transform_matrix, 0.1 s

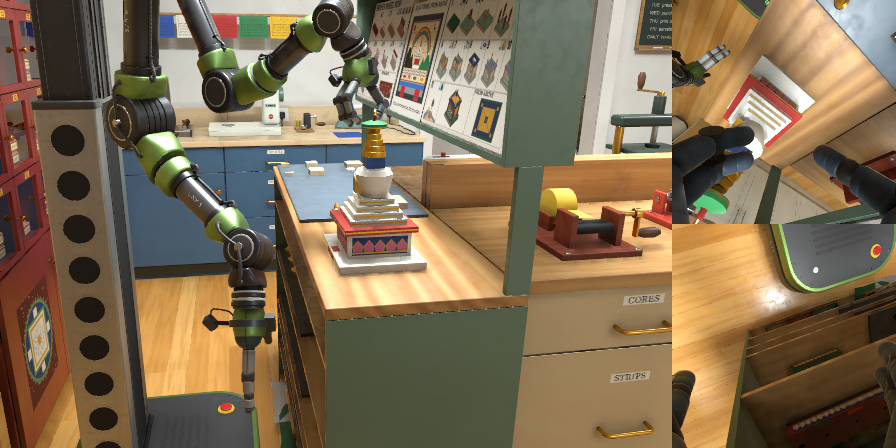R 229 -388 687, 8 20 -98, 19 96 21, 126, tips 0 -88 137, 12 87 138, -12 87 138. L 484 -136 1107, 3 -31 -95, 82 56 -16, 49, tips 0 33 131, 12 -33 133, -12 -32 133. Base. Camera 202 -1360 1277, 17 94 -30, 98 -18 1
right matrix: -0.978 0.193 0.081 0.229 0.206 0.958 0.198 -0.388 -0.040 0.210 -0.977 0.687; gripper: 0.126; thumb: 0.000 -0.088 0.137; index: 0.012 0.087 0.138; middle: -0.012 0.087 0.138
left matrix: -0.577 0.816 0.030 0.484 0.770 0.556 -0.313 -0.136 -0.272 -0.157 -0.949 1.107; gripper: 0.049; thumb: 0.000 0.033 0.131; index: 0.012 -0.033 0.133; middle: -0.012 -0.032 0.133
base: 0.000 0.000 0.000

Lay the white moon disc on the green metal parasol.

right matrix: -0.978 0.193 0.080 0.229 0.205 0.959 0.197 -0.388 -0.039 0.209 -0.977 0.686
left matrix: -0.754 0.649 0.101 0.487 0.548 0.706 -0.448 -0.098 -0.363 -0.282 -0.888 1.094; gripper: 0.046; thumb: 0.000 0.032 0.129; index: 0.012 -0.031 0.131; middle: -0.012 -0.030 0.131
